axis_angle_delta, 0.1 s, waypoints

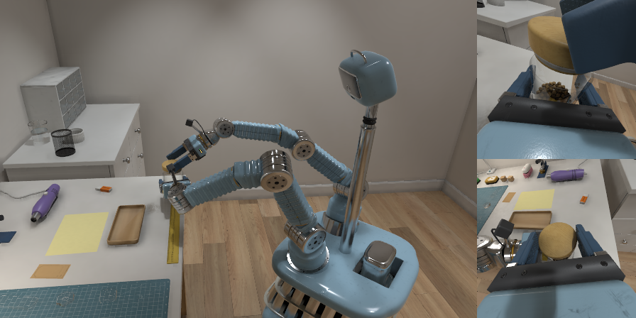R 517 404 147, 45 74 -50, 85 -52 0, 73. L 533 396 56, 81 -53 -24, -55 -84 0, 78. Camera -384 1166 738, 55 -70 -44, -78 -62 2

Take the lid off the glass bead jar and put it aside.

right position: 2.2 -1.4 0.0; rotation: 0.55 -0.72 -0.43 0.2; gripper: 6.4
left position: -0.2 1.1 0.0; rotation: -0.11 -0.01 0.99 0.5; gripper: 6.8
